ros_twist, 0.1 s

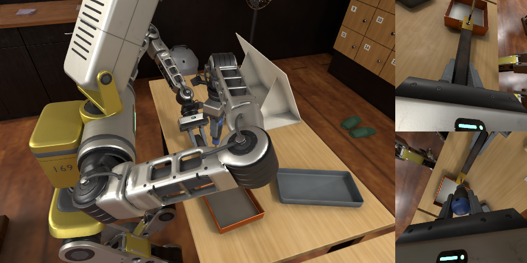R 344 11 221, -1 1 -100, 61 79 1, 33. L 320 133 35, 16 -80 -57, -98 -20 0, 29. Base. Camera 177 -550 732, 14 73 -67, 98 -18 1

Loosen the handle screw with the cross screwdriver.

right_twist: {linear: {x: 0.000, y: 0.004, z: -0.001}, angular: {x: 0.00, y: 0.01, z: -1.69}}
right_gripper: {position: 0.000}
left_twist: {linear: {x: 0.000, y: 0.000, z: 0.000}, angular: {x: 0.00, y: 0.00, z: 0.00}}
left_gripper: {position: 0.000}
cmd_vel: {linear: {x: 0.000, y: 0.000}, angular: {z: 0.00}}
